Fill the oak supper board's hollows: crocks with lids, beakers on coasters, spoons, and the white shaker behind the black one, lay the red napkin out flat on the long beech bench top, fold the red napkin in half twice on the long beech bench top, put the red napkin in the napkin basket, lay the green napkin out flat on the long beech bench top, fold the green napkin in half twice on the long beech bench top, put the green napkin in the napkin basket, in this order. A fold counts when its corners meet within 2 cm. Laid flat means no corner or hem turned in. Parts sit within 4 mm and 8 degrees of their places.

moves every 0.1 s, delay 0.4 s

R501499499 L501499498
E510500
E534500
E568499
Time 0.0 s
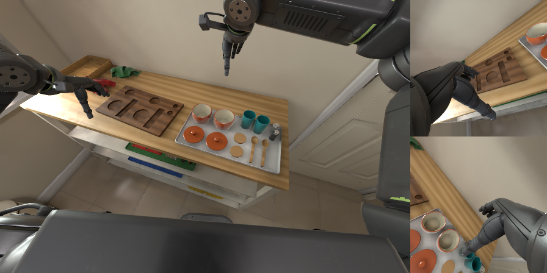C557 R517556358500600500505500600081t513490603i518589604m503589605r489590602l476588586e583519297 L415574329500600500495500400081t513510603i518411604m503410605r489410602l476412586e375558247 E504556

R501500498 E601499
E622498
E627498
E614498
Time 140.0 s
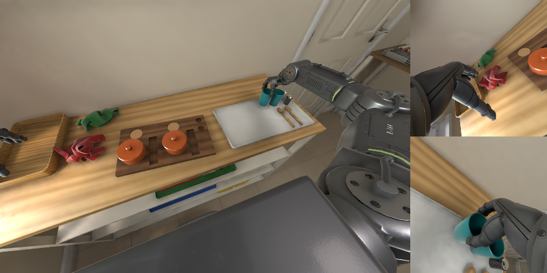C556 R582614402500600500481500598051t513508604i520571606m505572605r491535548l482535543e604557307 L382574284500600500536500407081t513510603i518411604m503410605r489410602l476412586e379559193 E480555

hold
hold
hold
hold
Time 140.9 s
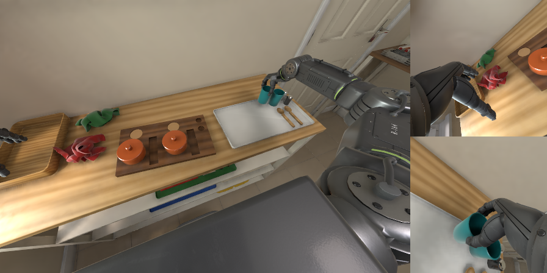C556 R580610401500600500481500598051t513508604i520571606m505572605r491535548l482535543e605556307 L382574284500600500536500407081t513510603i518411604m503410605r489410602l476412586e379559193 E480555

R452491485
R445489484
R441489482
R440490480500498500500
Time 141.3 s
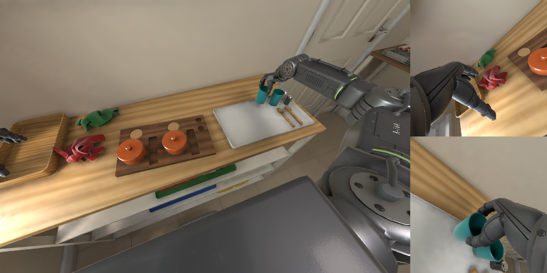C556 R574609399500600500481500598051t513508604i520571606m505572605r491535548l482535543e605555306 L382574284500600500536500407081t513510603i518411604m503410605r489410602l476412586e379558193 E480555

R439491479500496500500
R439494479500493500500e485499514
R439497480500491500500
R440499479500490501500
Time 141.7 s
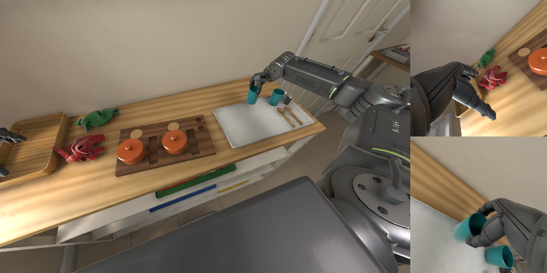C556 R557606394500600500481500598051t513508604i520571606m505572605r491535548l482535543e603554309 L382574284500600500536500407081t513510603i518411604m503410605r489410602l476412586e379558194 E480555

R440500478499490501500
R440500478500490501500
R439500478500490500500
R439499478500489500500e470502519
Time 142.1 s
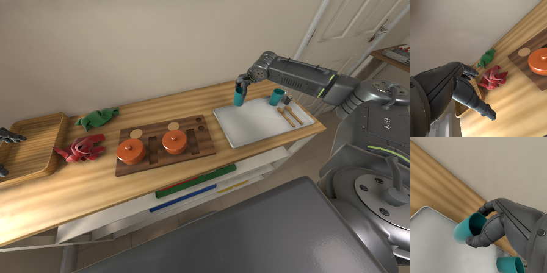C556 R538604388501600500474500597051t513508604i520571606m505572605r491535548l482535543e598554313 L382573284500600500536500407081t513510603i518411604m503410605r489410602l476412586e379558194 E480555

R439499478500489500500e468502519
R439500478500489500500e465502519
R439501478500490500500e463504518
R439501479500490501500e461504517
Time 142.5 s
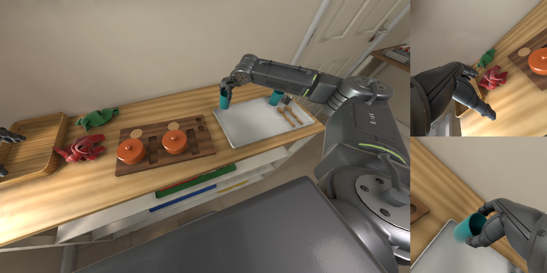C556 R520604381500600500464500593051t513508604i520571606m505572605r491535548l482535543e590556318 L382573284500600500536500407081t513510603i518411604m503410605r489410602l476412586e379558194 E480555

R439500479500490501500e459504516
R440501480500489501500e456504515
R440501480500489500500e455504513
R440500480500489500500e453503511
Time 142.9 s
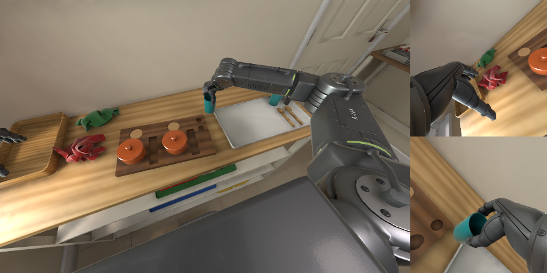C556 R500605374501600500453500588051t513508604i521571606m505572605r491535548l482535543e579557323 L383574284500600500536500407081t513510603i518411604m503410605r489410602l476412586e379558194 E480555

R440500479500490500500e452503509
R440499478500490501500e452503506
R441500478500490501500e451503504
R441500478500490501500e449502502
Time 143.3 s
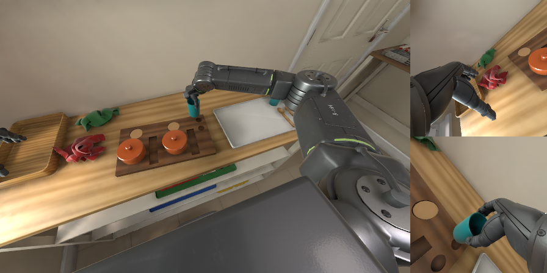C556 R481605367501600500443500582051t513508604i521571606m505572605r491535548l482535543e566558327 L383574284500600500536500407081t513510603i518411604m503410605r489410602l476412586e379558193 E480555

R440502478500490501500
R440502478500491501500
R440502477
R440503476501496500500
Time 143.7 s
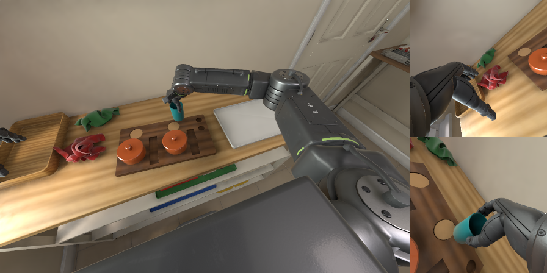C556 R463606361501600500435501576051t513508604i521571606m505572605r491535548l482535543e551559329 L383574284500600500536500407081t513510603i518411604m503410605r489410602l476412586e379559193 E480555

R440503476
R442504476e440501480
R444505477e442501476
R452507479e449501476
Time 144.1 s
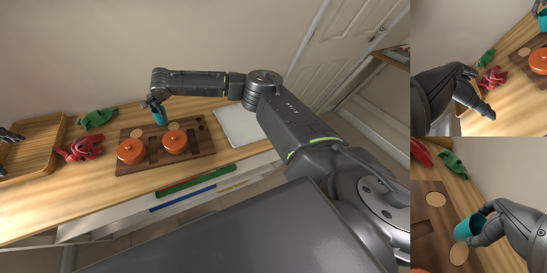C556 R444606354501600499428501570051t513508604i521571606m505572605r491535548l482535543e534559327 L383573284500600500536500407081t513510603i518411604m503410605r489410602l476412586e379558193 E480555

R461509483
R475511488
R488512493
R496509497
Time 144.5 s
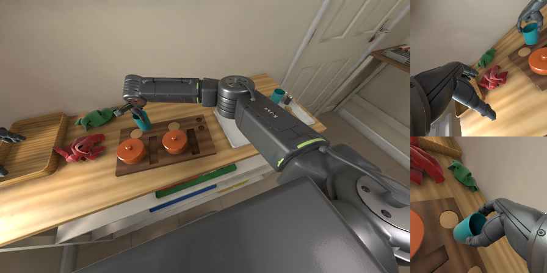C556 R425608346501600500427501569051t513508604i521571606m505572605r491535548l482535543e516560320 L383574284500600500536500407081t513510603i518411604m503410605r489410602l476412586e380558194 E480555

hold
R501502499500500501500
hold
hold
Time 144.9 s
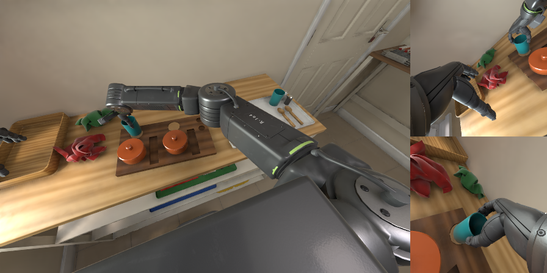C556 R417612343501600500427501569051t513508604i521571606m505572605r491535548l482535543e509562316 L383574284500600500536500407081t513510603i518411604m503410605r489410602l476412586e380558194 E480555

hold
hold
hold
R503498500
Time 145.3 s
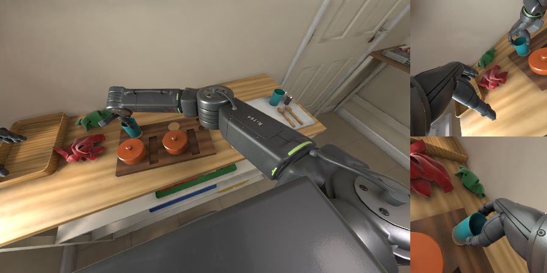C556 R417613343500600500427500569051t513508604i521571606m505572605r491535548l482535543e509562316 L383574284500600500536500407081t513510603i518411604m503410605r489410602l476412586e380558194 E480555

hold
hold
R503499499
Rt501516498i498493499r500501499
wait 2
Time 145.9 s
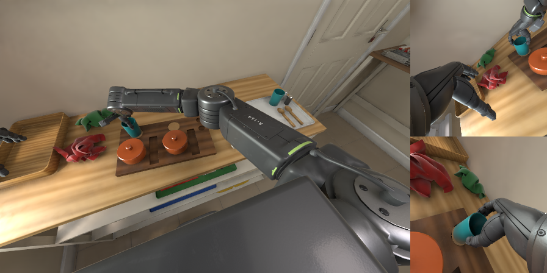C556 R417613343500600500427500569051t513508604i521571606m505572605r491535548l482535543e509562316 L383574284500600500536500407081t513510603i518411604m503410605r489410602l476412586e380558194 E480555

hold
R502499499
R503499498
hold
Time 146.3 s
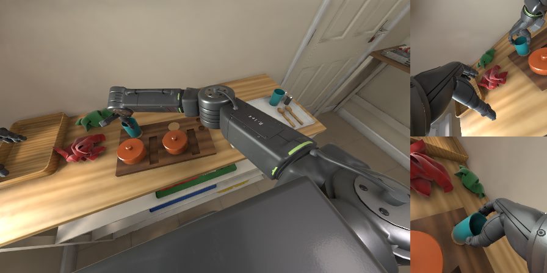C556 R417613343500600500427500569051t513508604i520571605m505572605r491536547l482535543e510562316 L383574284500600500536500407081t513510603i518411604m503410605r489410602l476412586e380558194 E480555

R503500498
R502501498
hold
R501502499
R501502499
R501502499
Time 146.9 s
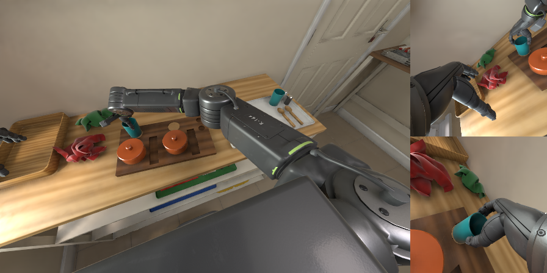C556 R418613342500600500427500569051t513508604i520571605m505572605r491536547l482535543e510562316 L383574284500600500536500407081t513510603i518411604m503410605r489410602l476412586e380558194 E480555

R502502499
hold
R502499500
hold
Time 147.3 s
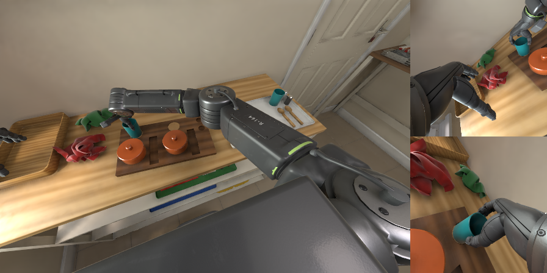C556 R418614342500600500427500569051t513508604i520571605m505572605r491536547l482535543e510563316 L383574284500600500536500407081t513510603i518411604m503410605r489410602l476412586e380558194 E480555

Rt499515499
hold
hold
hold
Rt500514499i500495500m501492499
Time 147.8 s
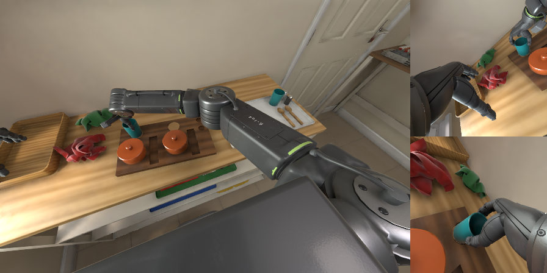C556 R418614342500600500427500569051t513508604i520571605m505572605r491536547l482535543e510563316 L383574284500600500536500407081t513510603i518411604m503410605r489410602l476412586e380558194 E480555

Rt500506500i500498500m500497500
Rt500499500i500501500m500501500
Rt500499500
Rt500498500i499502500m500502500
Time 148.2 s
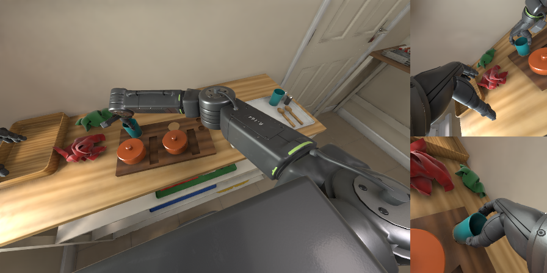C556 R418614342500600500427500569051t512508605i520570605m505572605r491536547l482535543e510563316 L383574284500600500536500407081t513510603i518411604m503410605r489410602l476412586e380558194 E480555

Rt500498500i500502500m500502500
Rt500496500i500505500m500504500
Rr500498502l500500502
Rm500502500r500498505l500499503
Rr500499504l501497504
Rt500498500i500502500m500501500l501498504
Rt501493500i500507500m500506500r500500502l500500503
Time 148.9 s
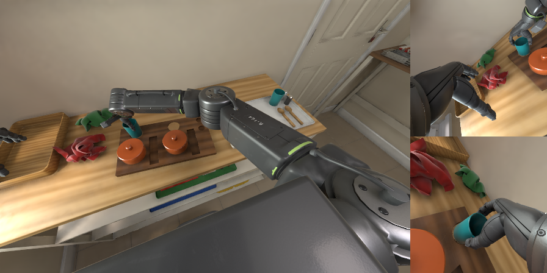C556 R418614342500600500427500569060t512503605i520575605m505576606r491536547l482535543e510563316 L383574284500600500536500407081t513510603i518411604m503410605r489410602l476412586e380558194 E480555

Rl500500502
Rr500500502
Rt500499500r500500502l500500501
hold
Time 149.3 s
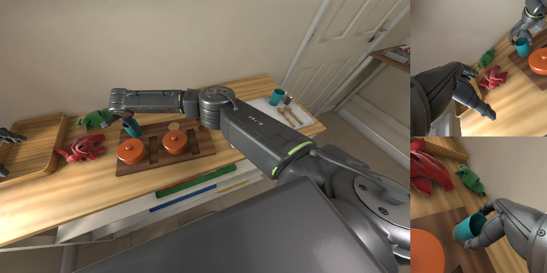C556 R418614342500600500427500569065t512500605i520578605m505578606r491534552l482533548e510563316 L383574284500600500536500407081t513510603i518411604m503410605r489410602l476412586e380558194 E480555

Rr500500502
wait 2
R502494499
R502487499
R502477500
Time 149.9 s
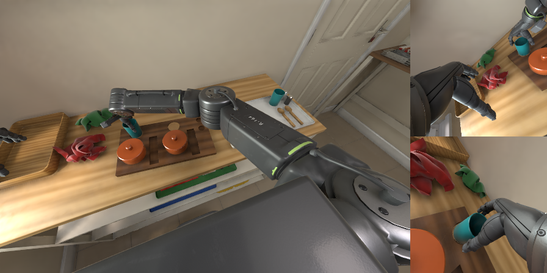C556 R418614342500600500427500569076t513495605i520584605m505583606r491534555l482533550e510563316 L383574284500600500536500407081t513510603i518411604m503410605r489410602l476412586e380558194 E480555

R505470501
R518471505500502500500
R534476509500504500500
R550484513500506500500e545493522
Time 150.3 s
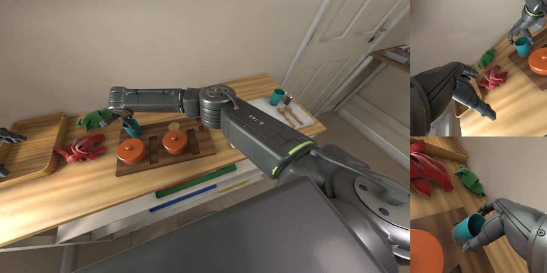C556 R418611342500600500427500569076t513495605i520584605m505583606r491534556l482533550e510562317 L383574284500600500536500407081t513510603i518411604m503410605r489410602l476412586e380558194 E480555

R559490515500507500500e553495522
R564493516500507500500e557496520
R566495517499507500500e558498516
R566496518499507500500e558498512
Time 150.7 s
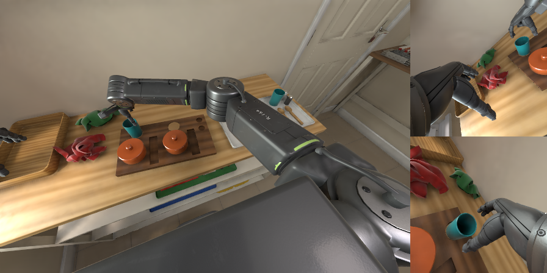C556 R425603345500600500430500571076t513495605i520584605m505583606r491534556l482533550e518558322 L383574284500600500536500407081t513510603i518411604m503410605r489410602l476412586e380558194 E480555

R566496518499507500500
R567497518499508499500
R567498518499508499500
R567499519500508499500
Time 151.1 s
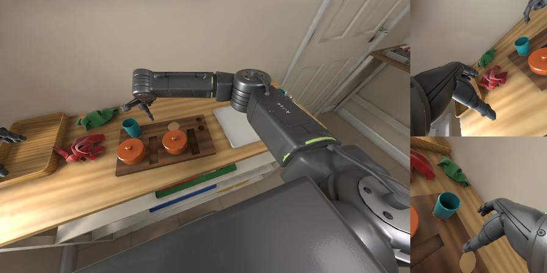C556 R444601351499600500435499576076t513495605i520584605m505583606r491534556l482533550e536557328 L383574284500600500536500407081t513510603i518411604m503410605r489410602l476412586e379558194 E480555

R567499519500508500500e555497495
R566500519500508500500
R566501519499509500500
R564501519499509499500
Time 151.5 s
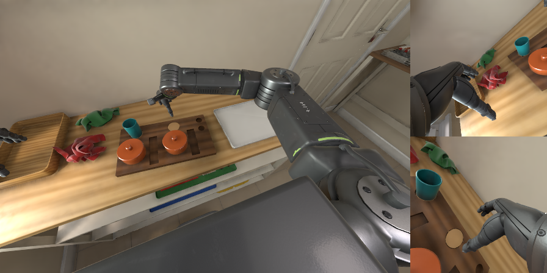C556 R464601357499600500442499581076t513495605i520584605m505583606r491534556l482533550e554558329 L383574284500600500536500407081t513510603i518411604m503410605r489410602l476412586e379559194 E480555

R563501519499509499500
R563501520500508499500
R563501521500508500500e542495482
R564500521500508500500
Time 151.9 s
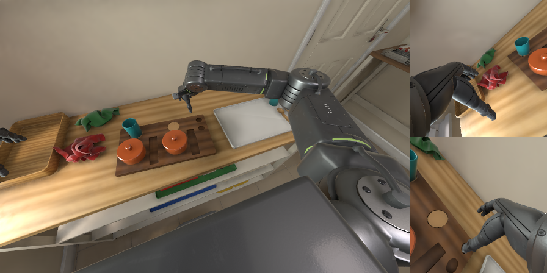C556 R484601364499600500449499586076t513495605i520584605m505583606r491534556l482533550e571557326 L383574284500600500536500407081t513510603i518411604m503410605r489410602l476412586e379559194 E480555

R565500520500509500500
R565500520500509500500
R564500520500509499500
R564499520500508499500
